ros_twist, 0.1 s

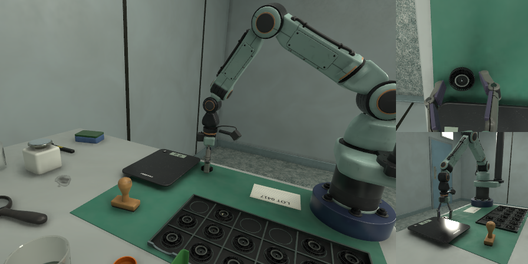R 396 -35 17, 0 0 -100, -34 94 0, 54. Camera 142 593 338, 41 -86 -30, -89 -44 6

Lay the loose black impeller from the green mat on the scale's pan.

twist: {linear: {x: -0.001, y: -0.001, z: -0.004}, angular: {x: 0.00, y: 0.00, z: 0.00}}
gripper: {position: 0.014}
